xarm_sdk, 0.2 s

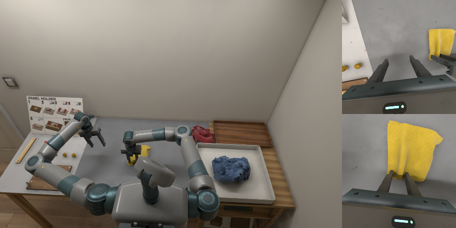R 506 200 16, 0 1 -100, 1 -100 -1, 42. L 559 443 118, 0 -17 -99, 4 -98 17, 77. Base. Camera -355 -85 1349, 71 2 -70, 5 -100 2
right.set_servo_cartesian([506.3, 200.3, 16.1, -179.6, -0.2, 0.4])
right.set_gripper_position(277)
left.set_servo_cartesian([559.4, 443.4, 118.1, 170.1, 0.1, 2.2])
left.set_gripper_position(513)
base.move(0.0, 0.0, 0.0)

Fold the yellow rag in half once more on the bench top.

right.set_servo_cartesian([505.9, 198.6, 12.1, -180.1, 0.0, 0.3])
right.set_gripper_position(274)
left.set_servo_cartesian([559.6, 443.5, 118.0, 170.1, 0.1, 2.2])
